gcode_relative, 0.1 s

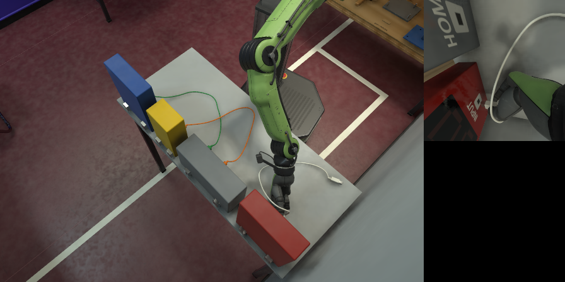R 325 -767 51, 58 -81 -2, -2 1 -100, 1, tips 15 36 124, 16 60 125, 7 45 63, -10 43 56. Camera 293 -1042 1029, -27 34 -90, 82 57 -3

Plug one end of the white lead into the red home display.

G91 G1 X-0.5 Y-0.8 Z-1.0 A0.2 B-0.3 C0.3 S0.2
